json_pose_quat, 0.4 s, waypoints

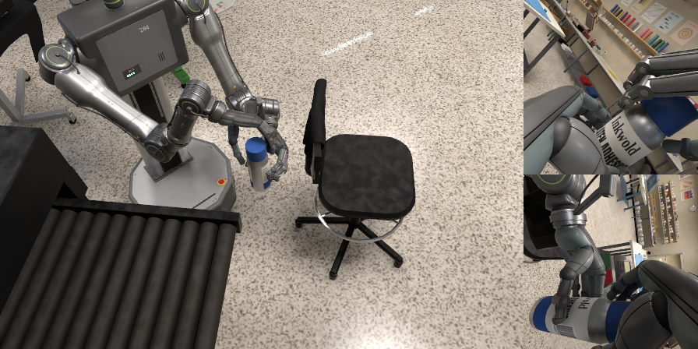R 743 60 1158, 60 -14 -79, 22 98 -1, 73, tips 18 10 148, 26 101 150, 5 101 149, -15 98 145, -33 100 130. L 749 66 1088, 34 -93 -11, -94 -34 0, 58, tips 18 -17 148, 24 -93 149, 4 -94 149, -15 -93 145, -33 -105 130. Camera 1396 -335 2145, -48 30 -82, 61 79 -7
{"right": {"position": [0.743, 0.060, 1.158], "rotation": [0.325, 0.101, 0.940, -0.039], "gripper": 0.073, "thumb": [0.018, 0.010, 0.148], "index": [0.026, 0.101, 0.150], "middle": [0.005, 0.101, 0.149], "ring": [-0.015, 0.098, 0.145], "little": [-0.033, 0.100, 0.130]}, "left": {"position": [0.749, 0.066, 1.088], "rotation": [0.384, 0.609, -0.427, 0.547], "gripper": 0.058, "thumb": [0.018, -0.017, 0.148], "index": [0.024, -0.093, 0.149], "middle": [0.004, -0.094, 0.149], "ring": [-0.015, -0.093, 0.145], "little": [-0.033, -0.105, 0.130]}}

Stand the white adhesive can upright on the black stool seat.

{"right": {"position": [0.740, 0.061, 1.163], "gripper": 0.079, "thumb": [0.018, 0.007, 0.148], "index": [0.025, 0.104, 0.150], "middle": [0.005, 0.105, 0.149], "ring": [-0.015, 0.105, 0.145], "little": [-0.032, 0.104, 0.130]}, "left": {"position": [0.749, 0.066, 1.089], "gripper": 0.044, "thumb": [0.020, -0.051, 0.140], "index": [0.024, -0.075, 0.146], "middle": [0.005, -0.084, 0.147], "ring": [-0.015, -0.088, 0.144], "little": [-0.032, -0.105, 0.131]}}
